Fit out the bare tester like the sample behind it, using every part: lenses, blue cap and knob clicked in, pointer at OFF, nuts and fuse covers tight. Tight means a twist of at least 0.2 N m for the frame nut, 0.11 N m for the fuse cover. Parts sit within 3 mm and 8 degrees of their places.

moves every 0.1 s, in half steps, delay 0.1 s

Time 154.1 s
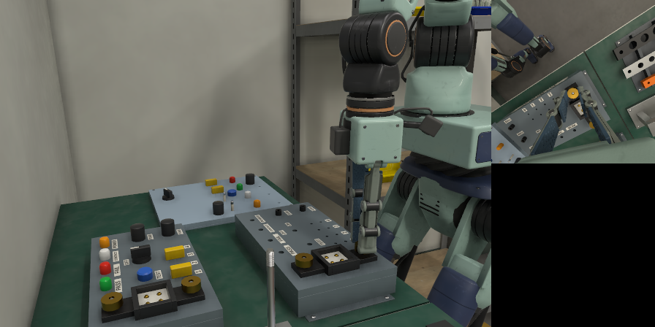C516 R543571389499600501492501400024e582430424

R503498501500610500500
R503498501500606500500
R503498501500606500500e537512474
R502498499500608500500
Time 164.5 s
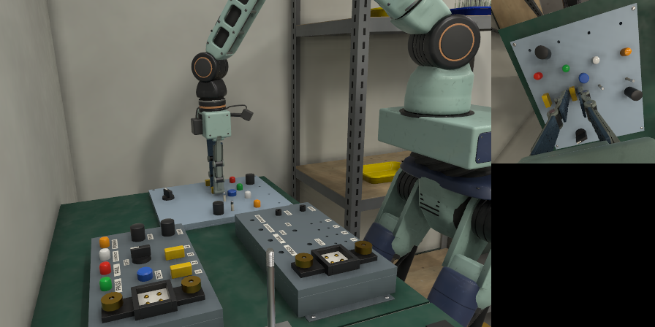C516 R481582487499600500531501405022e534445469

hold
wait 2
R500500500500500500478
hold
hold
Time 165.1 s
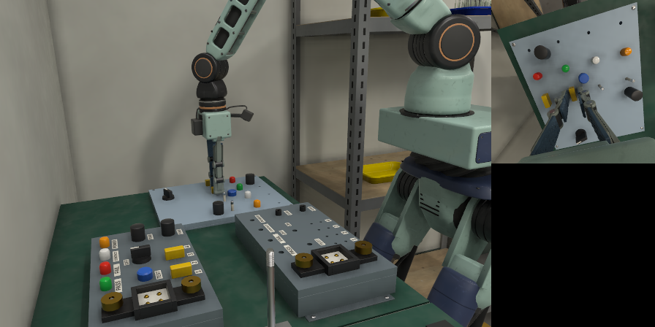C516 R481582487499600500531501405018e534445469

hold
hold
hold
hold
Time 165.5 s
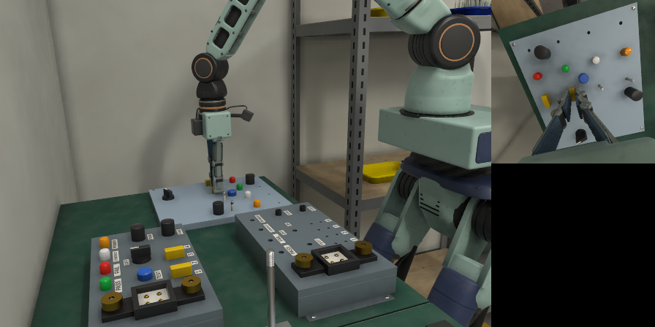C516 R481582487499600500531501405011e534445469

hold
R500492500
R500480500
R502464499
R504454494
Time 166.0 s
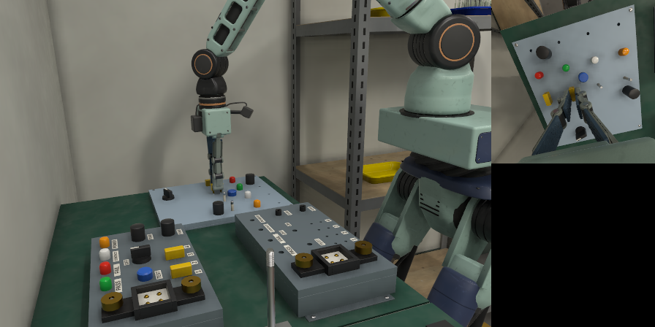C516 R481579487499600500531501405011e535444469

R514450477
R528452458
R540458439
R548466427
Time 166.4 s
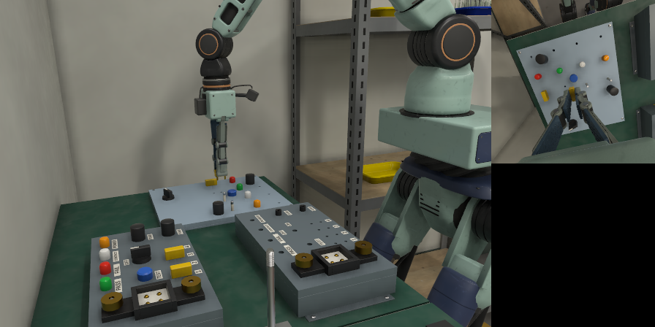C516 R485569481498600500531501405011e543437466

R555472417
R560476413
R561480415
R559484416
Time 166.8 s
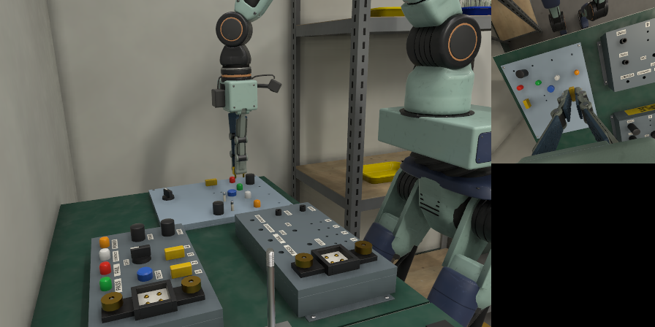C516 R497563463498600501531501405011e555428458

R558490414
R559492411
R557492412
R557492412499500498500
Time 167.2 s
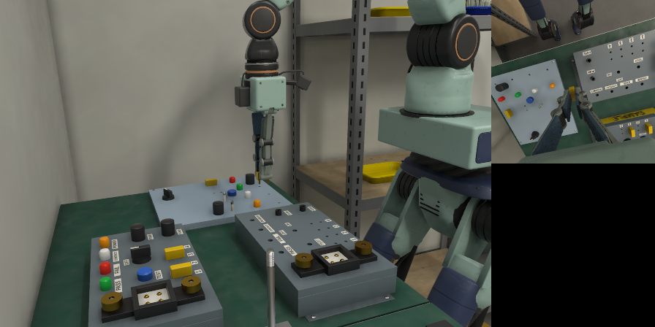C516 R510560444499600501531501405011e565424452

R557494412
R559498411
R559502411
R562508413e528502463
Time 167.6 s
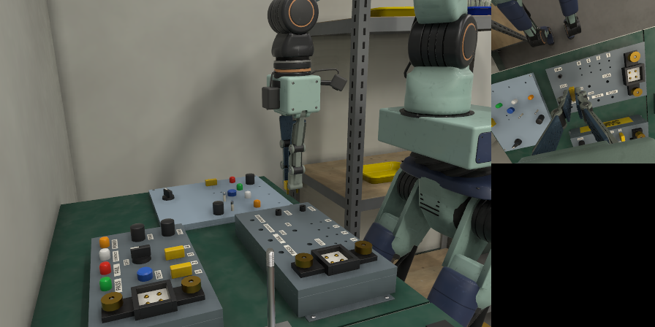C516 R523559424499600501531501405011e573422447

R560514413
R555518417
R544522433
R531526455
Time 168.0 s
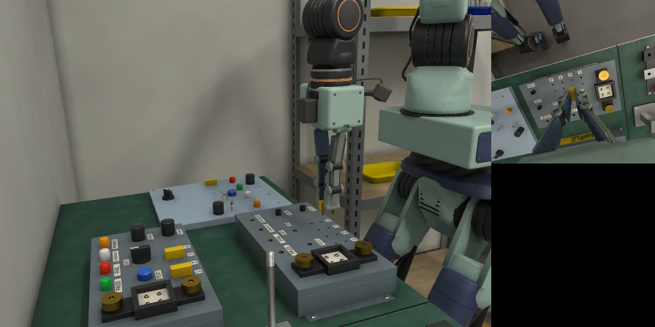C516 R535563406499600501531502405011e579423438

R519528477
R507528495
R502524499
R500520500
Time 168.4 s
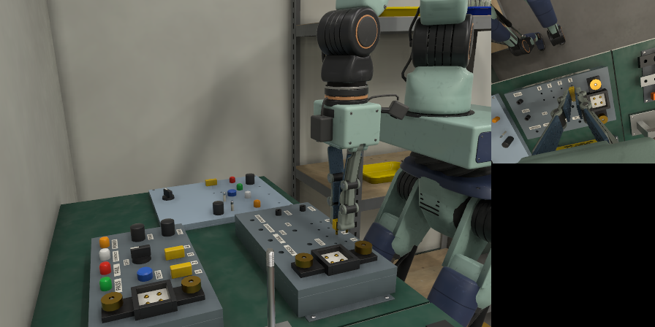C516 R539569402499600501531501405011e578426433

R500512500
R500506500
hold
R500502500
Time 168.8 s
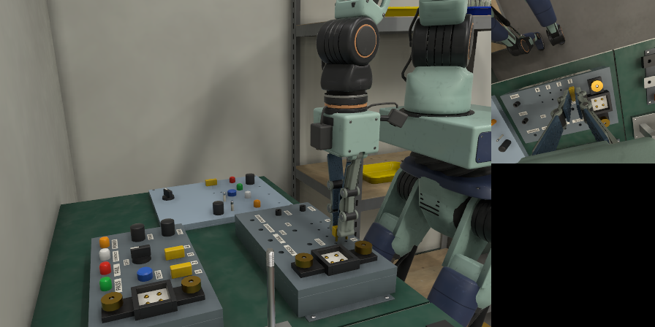C516 R538571402499600501531501405011e576427431

hold
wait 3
R498502501
R498506501
R500508500
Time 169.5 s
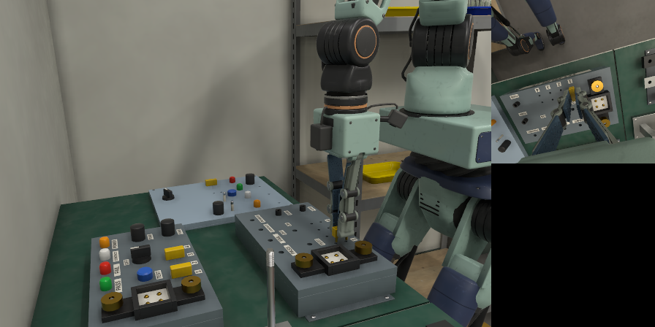C516 R538572402499600501531501405011e576428431

R500506500
R500504500
hold
R500502500
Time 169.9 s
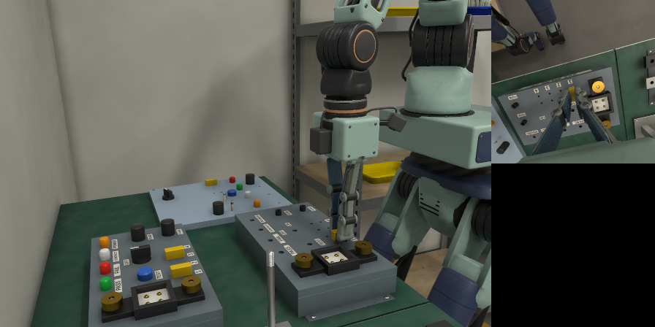C516 R538573402499600501531501405011e575428430

hold
hold
R501506502
R499512503
hold
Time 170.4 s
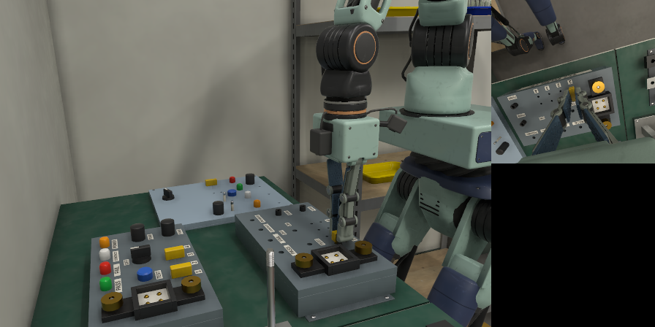C516 R538574402499600501531501405011e575429430

hold
R500502500500500500515
R500502500500500500508
hold
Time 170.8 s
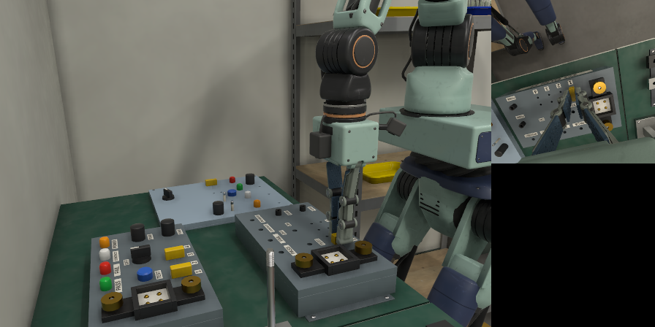C516 R538575402499600500531501405014e574429430

hold
hold
hold
R500490500
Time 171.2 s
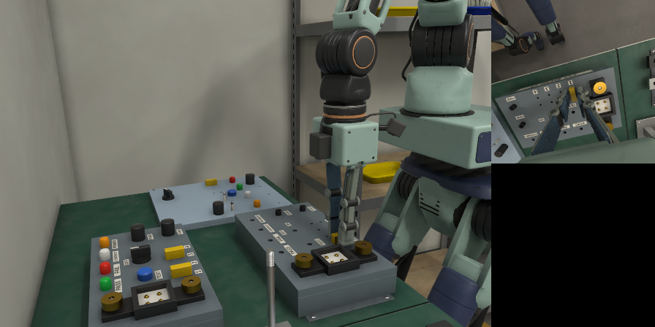C516 R538575402499600500531501405019e574429430

R500480500
R498470501
R493464505
R483466522
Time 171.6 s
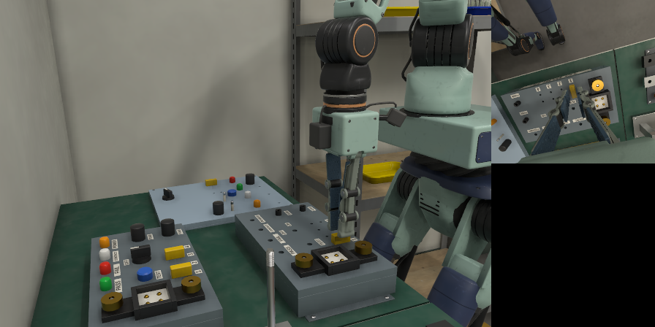C516 R538570402499600500531501405019e576427432

R472472544502500499504
R462478565
R454482579500500500500
R447486588
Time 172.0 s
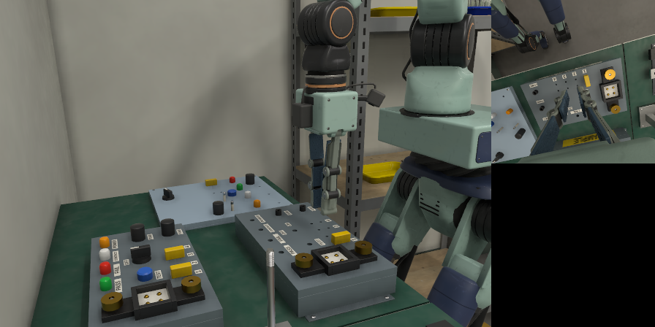C516 R531564413499600501531501405023e576424439

R442490592
R445494589
R444496592
R440500591
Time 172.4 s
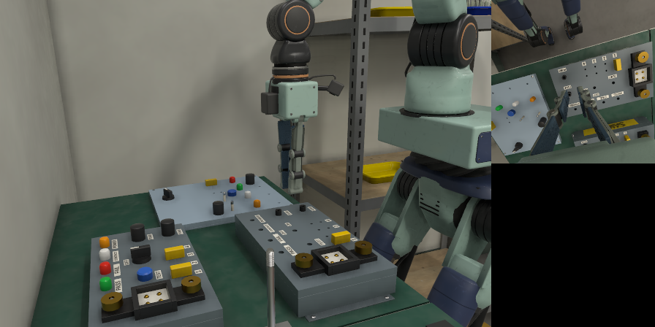C516 R519562433499600500531500405023e571422448

R437502590
R439506589
R443508590
R444510592e457520522
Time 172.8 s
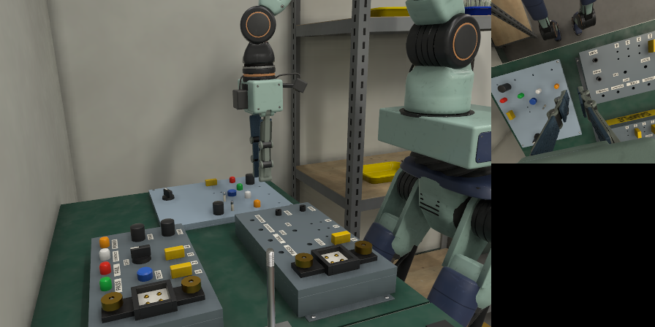C516 R506563453500600500531500405023e563424454

R443510590
R442512590
R442514592501502502500
R441518595
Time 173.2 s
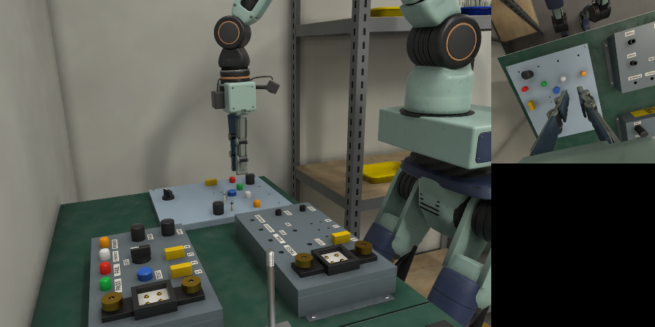C516 R494565473500600500531500405023e552429461

R443520590
R441524589
R442528582
R455534566
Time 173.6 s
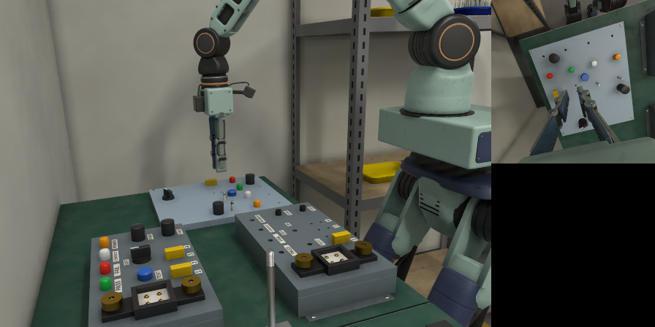C516 R481570492500600500531500405023e541438470

R469540551
R484540530
R494534511
R501526502
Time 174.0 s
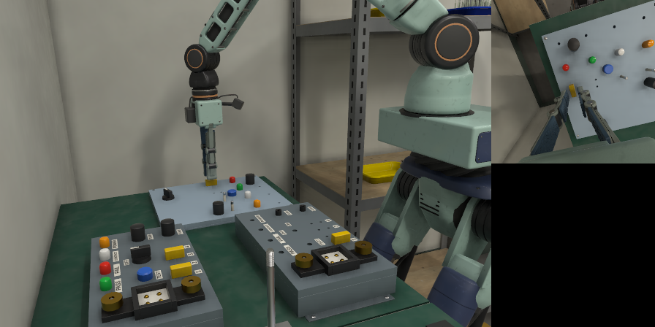C516 R475578502500600500531500405023e533447477

R500520500
R500514500
R500508500
R502502499
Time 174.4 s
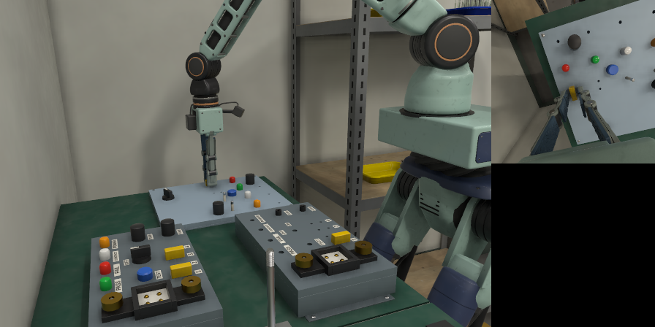C516 R475582502499600500531501405023e531449478

hold
hold
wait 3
R500498500500498500477
hold
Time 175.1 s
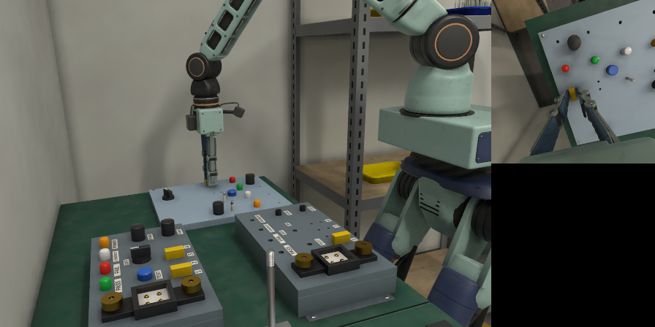C516 R476582502499600501531501405023e531449478

hold
hold
hold
hold
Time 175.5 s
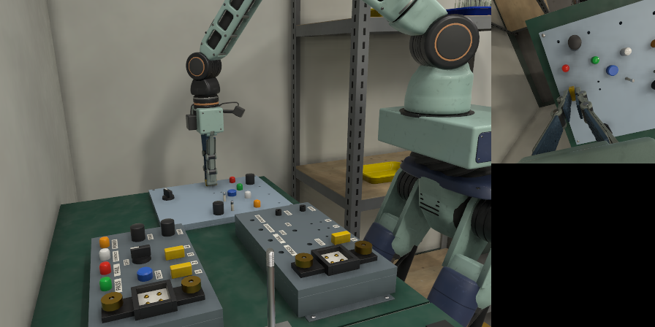C516 R476582502499600500531501405011e531449478

hold
hold
R500492500
R501480497
R503466492
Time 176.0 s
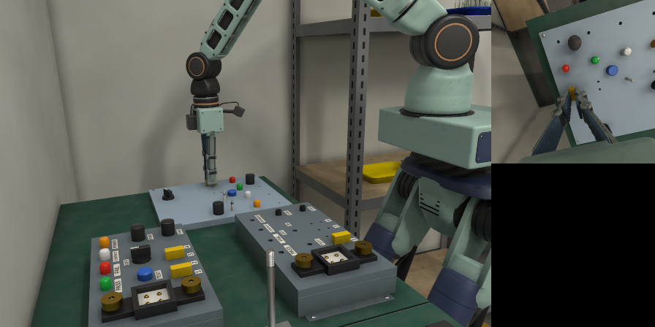C516 R476582502499600500531501405011e532449478

R511456485
R524452464
R538454444
R550462426501500497500
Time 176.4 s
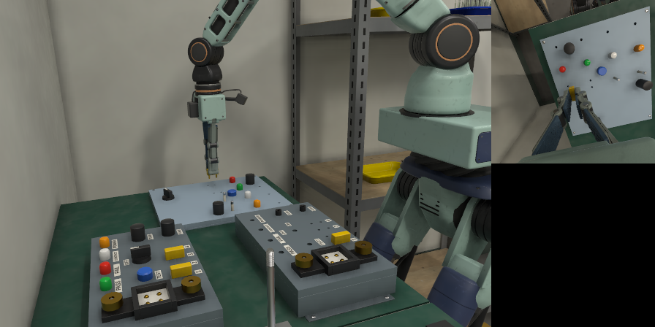C516 R478573498499600500531501405011e537442475

R556472415
R558478410e549462450
R558480410e550466454
R559484411e550470463
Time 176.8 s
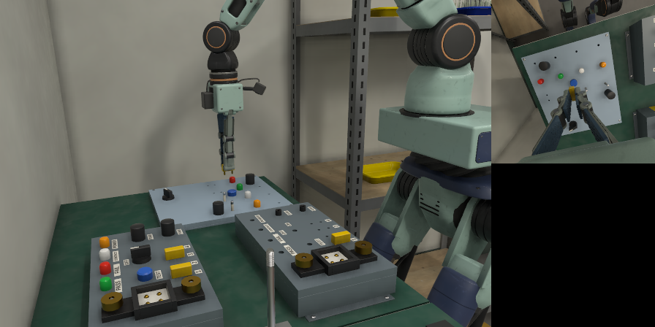C516 R490566480499600501531502405011e548432465

R560488413e547474466
R555494413e543480468
R557498410
R560498409
